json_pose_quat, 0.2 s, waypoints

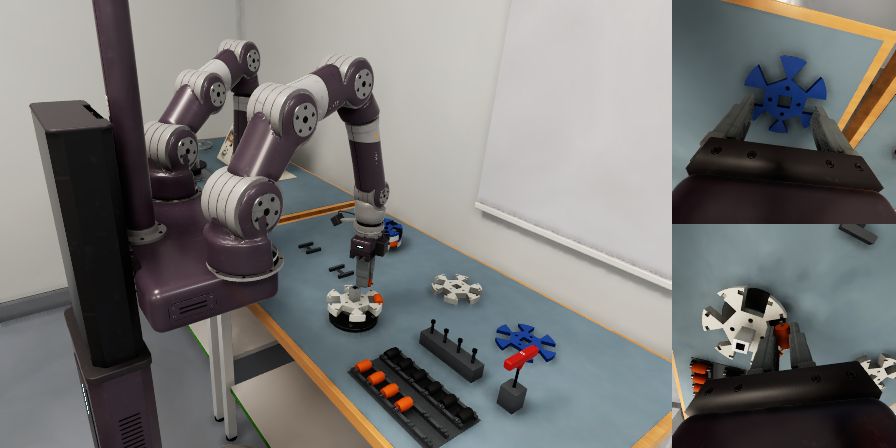R 412 -95 78, -1 0 -100, 87 50 0, 19. L 306 326 47, 0 0 -100, 1 100 0, 80. Base. Camera -246 -859 669, 54 73 -41, 81 -58 4
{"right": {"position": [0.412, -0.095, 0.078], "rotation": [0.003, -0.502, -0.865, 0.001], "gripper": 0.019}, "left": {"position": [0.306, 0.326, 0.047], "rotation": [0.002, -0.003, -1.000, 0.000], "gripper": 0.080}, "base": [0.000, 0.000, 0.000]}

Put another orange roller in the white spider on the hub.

{"right": {"position": [0.410, -0.093, 0.075], "rotation": [0.003, -0.506, -0.863, 0.002], "gripper": 0.000}, "left": {"rotation": [0.002, -0.003, -1.000, -0.001]}}
